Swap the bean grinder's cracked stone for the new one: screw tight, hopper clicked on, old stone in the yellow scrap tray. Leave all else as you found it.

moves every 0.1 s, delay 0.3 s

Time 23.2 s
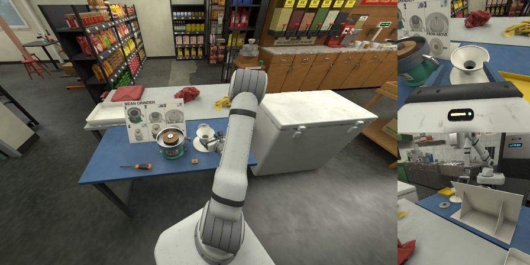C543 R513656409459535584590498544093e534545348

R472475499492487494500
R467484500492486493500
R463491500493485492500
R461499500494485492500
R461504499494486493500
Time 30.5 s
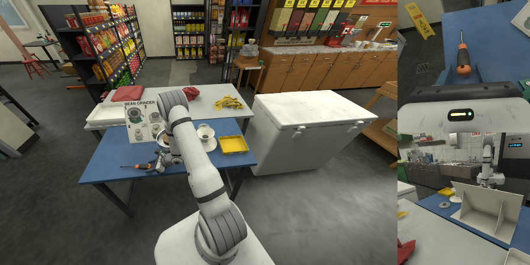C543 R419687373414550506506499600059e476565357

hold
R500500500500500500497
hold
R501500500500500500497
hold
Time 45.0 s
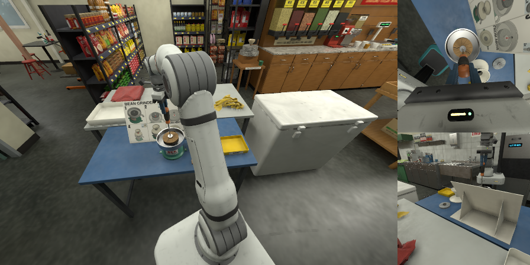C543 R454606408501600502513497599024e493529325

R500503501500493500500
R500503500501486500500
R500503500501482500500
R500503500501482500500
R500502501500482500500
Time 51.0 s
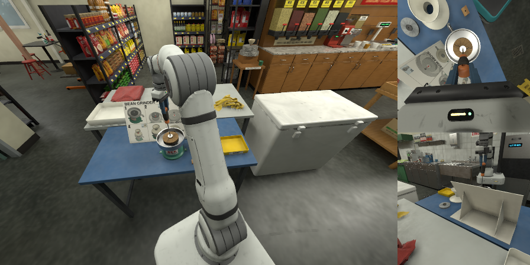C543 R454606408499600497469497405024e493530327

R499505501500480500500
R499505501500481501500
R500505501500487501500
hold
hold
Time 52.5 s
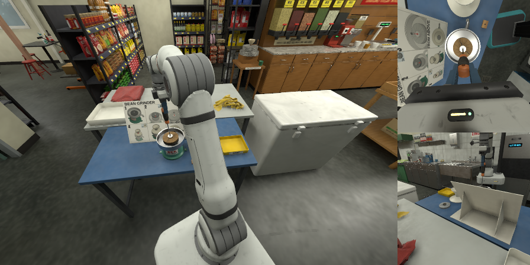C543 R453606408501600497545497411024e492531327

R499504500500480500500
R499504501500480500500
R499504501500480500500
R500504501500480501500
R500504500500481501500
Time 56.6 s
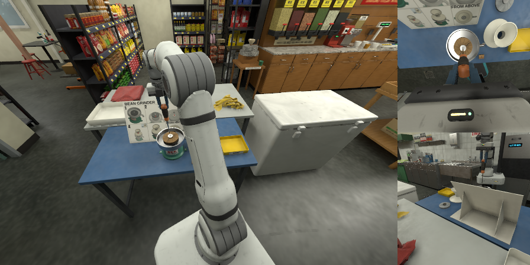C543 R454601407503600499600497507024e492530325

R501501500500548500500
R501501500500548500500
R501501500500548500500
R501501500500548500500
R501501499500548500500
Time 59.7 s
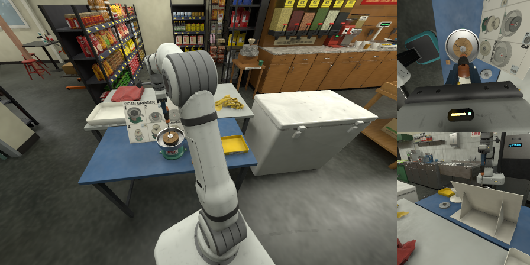C543 R454605408500600503476497597024e493529324

R500503500
R500504500500500500500
R500506500
R500507500
hold
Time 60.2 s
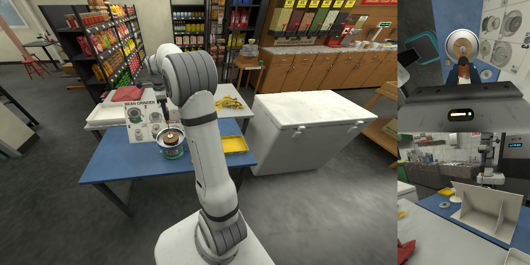C543 R454606408500600503476497597024e493529324

hold
R500507501499493500500
R500507501500486500500
R500507501500482500500
R500507501500483500500
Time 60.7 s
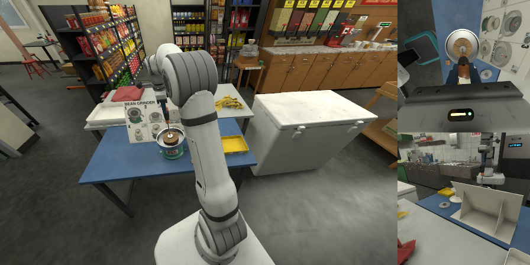C543 R454606408500600504475496597024e493529324

R500507502500489500500
R499507501500495500500
R499507501
hold
R500507501500498500500
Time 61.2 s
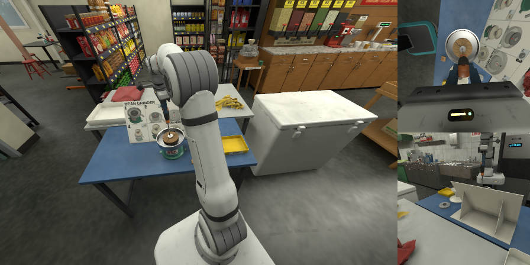C543 R454606408499600503453497588024e493528324

R500507502500486500500
R500507501500472500500
R500507501500464500500
R500507501500463500500
R500507502500463500500
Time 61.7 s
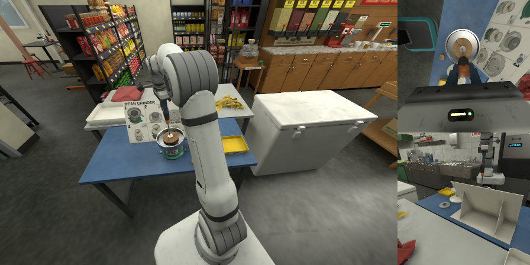C543 R454606408499600503441497581024e493528324

R500507502500463500500
R500507502500463500500
R500507502501463500500
R500507502501463500500
R500508501501462500500
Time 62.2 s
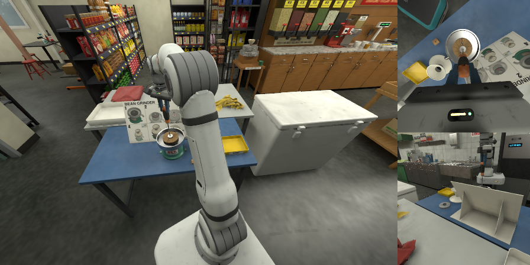C543 R454606408497600501404497529024e494529324

R500508501501462500500
R500508502501463500500
R500508502500463500500
R500508503500465500500
R500508502500477500500
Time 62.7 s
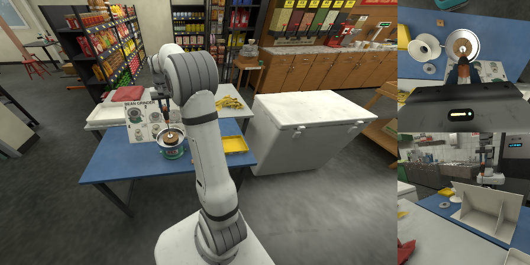C543 R454606408497600500407497464024e494529325

hold
hold
hold
R499508501501485500500
R499508502501471500500
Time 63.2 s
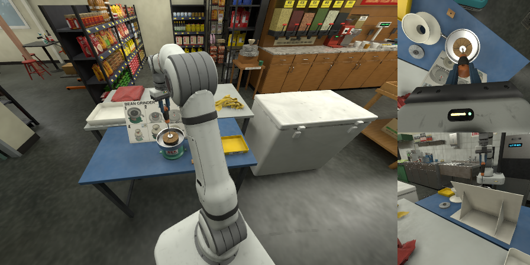C543 R454606408497600498428497431024e493530326

R499508502500464500500
R499508502500463500500
R499508501500462500500
R499508501501462500500
R499508501500463501500
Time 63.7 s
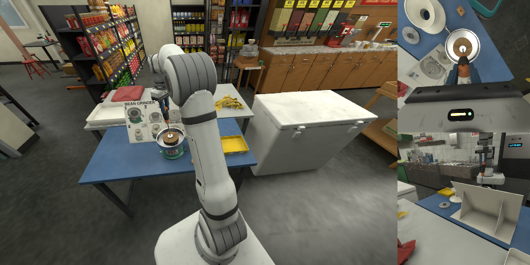C543 R454606408498600497465497406024e493530327

R499508501500463501500
R499508501500463501500
R499508501500463500500
R499508501500463500500
R499508501500463501500
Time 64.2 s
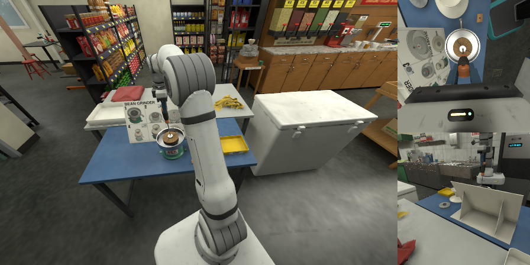C543 R454606408500600497523497403024e492530327

R499508501500462501500
R499508501500465500500
R499508501500477500500
hold
hold
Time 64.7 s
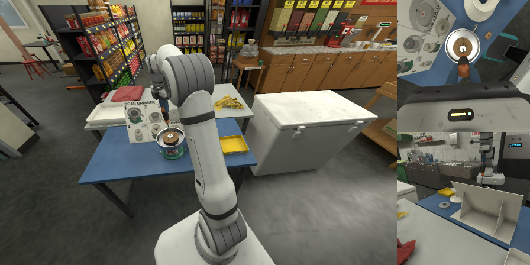C543 R454606408502600498578497437024e492530327

hold
R499505501
R500502500
R500499500
R500495500
R500492500
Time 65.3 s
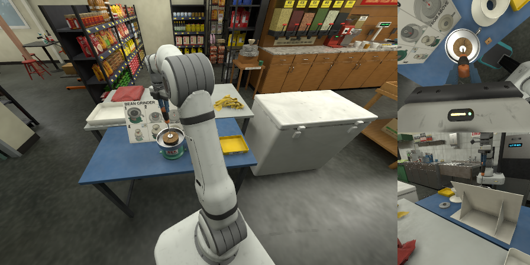C543 R454606408503600498585497448024e492530327

R500491501
R500492501
R500493501
R500495500
hold
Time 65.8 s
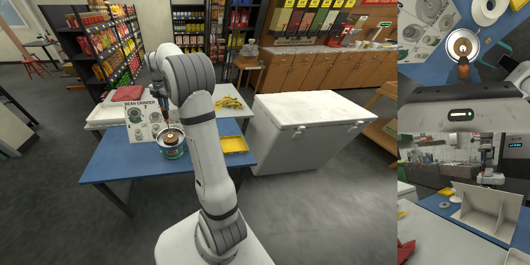C543 R454603408502600498585497448024e492530326

hold
hold
R500500500499519500500
R501501499499538501500
R501501500500547501500
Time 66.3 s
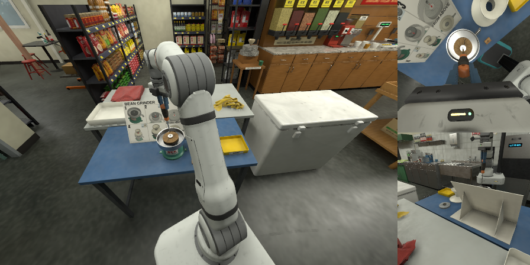C543 R454601408502600498585497448024e492530326

R501500499500548500500
R500500499500548500500
R500501500500548500500
R501501500500548500500
R501501499499548500500
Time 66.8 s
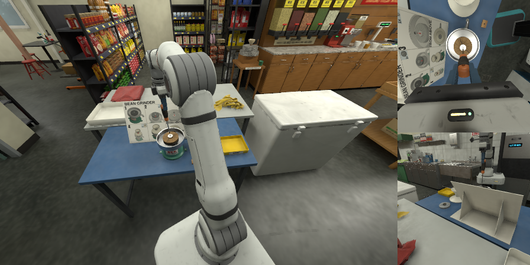C543 R454601408500600497533497406024e493530326

R500501499500547500500
R499501499500547500500
R499501499500548500500
R500501499500548500500
R501501500500548500500
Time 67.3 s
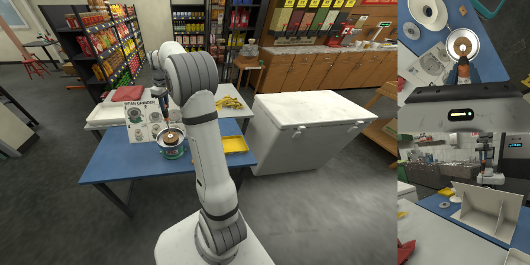C543 R454602408497600498451497413024e494529325

R500501499500548500500
R500501499500548500500
R500500499500548500500
R500500500500548500500
R500501501500548500500
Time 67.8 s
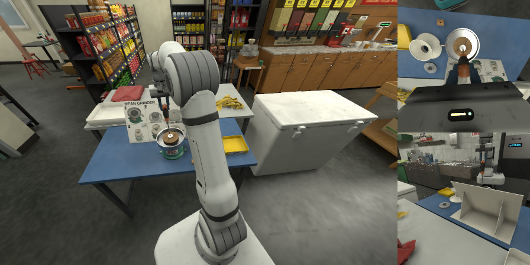C543 R454603408497600501402497480024e494528324

R500501500500548500500
R500500500501548500500
R499500499501548500500
R499501500500548500500
R499502500500548500500
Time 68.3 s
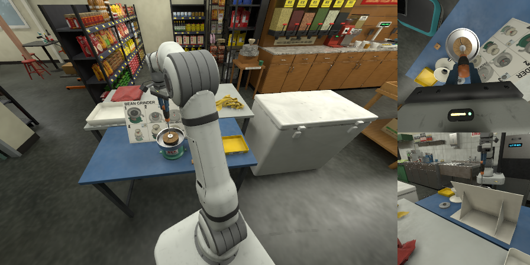C543 R455603408499600503420497561024e494528323

R500501501500548500500
R500500500500548500500
R500501500500547500500
R499502500501544500500
R499502499501537500500
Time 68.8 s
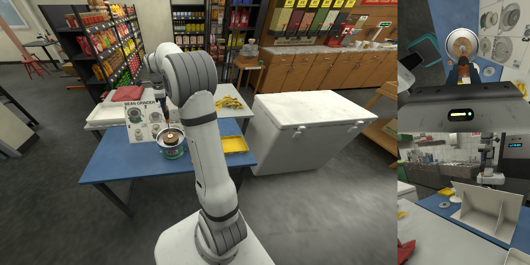C543 R454604408502600503494497600024e493529324

R500501499500523500500
hold
hold
R500499500
hold
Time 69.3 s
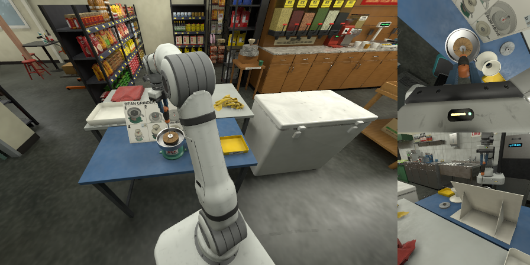C543 R454605407503600502552497586024e492529325

R500500500
R501501499
R501501499
hold
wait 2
R501500499
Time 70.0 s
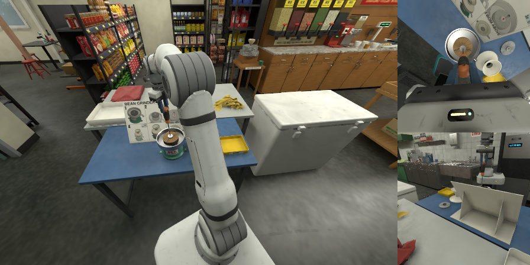C543 R454605407503600502552497586024e492529325

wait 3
R500501500499501500500
R500502499
R500502500
R500502499
R500503499
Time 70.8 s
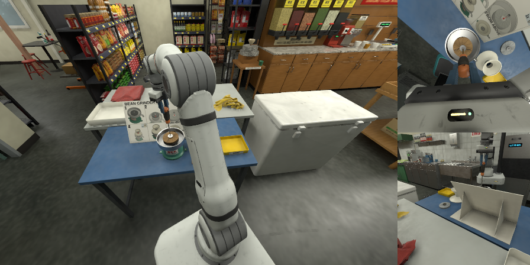C543 R455606407503600501552497585024e492529325

R500503499
hold
hold
R500503500499485499500
R500503499499470499500
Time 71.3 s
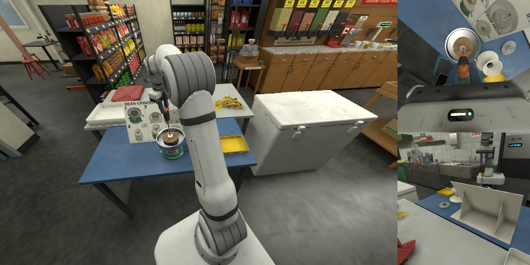C543 R454606407503600502552497585024e492529325

R500503499499463499500
R501503499499463500500
R501503500499463500500
R500503500499463500500
R500503500500463499500
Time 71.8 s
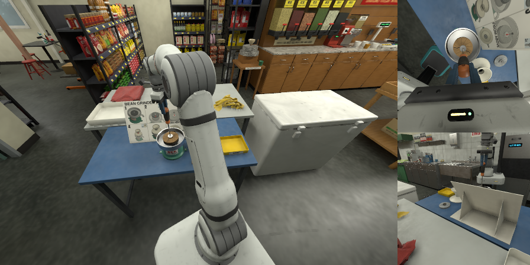C543 R454606407503600503516497599024e492529324

R500503500500463500500
R501503500500463500500
R501503500499463500500
R500503500500462500500
R500503500500462500500
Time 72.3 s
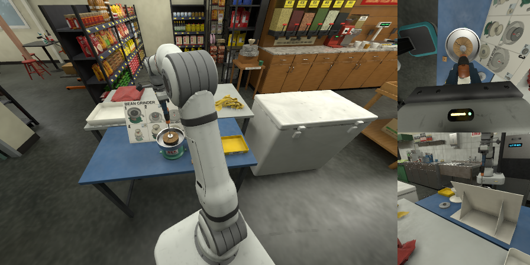C543 R455606407501600504453497588024e493528323

R500503500500463500500
R500503501499463500500
R500503501499463500500
R500503500500463500500
R500503500500463500500
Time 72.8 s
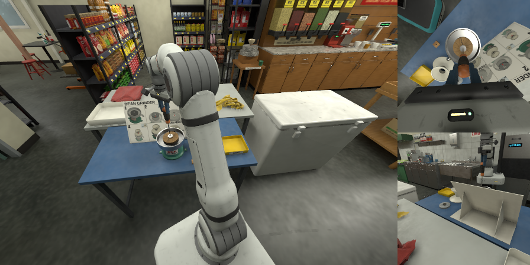C543 R454606408499600504409497541024e494528323

R500503500500462500500
R500503501499462501500
R500503500499463501500
R499503500499463501500
R499503500499463500500
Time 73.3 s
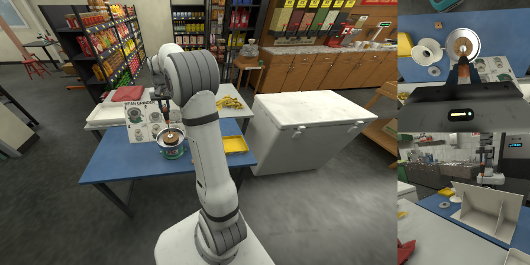C543 R454606408497600502404498471024e494528324

R499503500499463501500
R500503500499463501500
R500503500499462501500
R499503500499462500500
R499503500499463500500
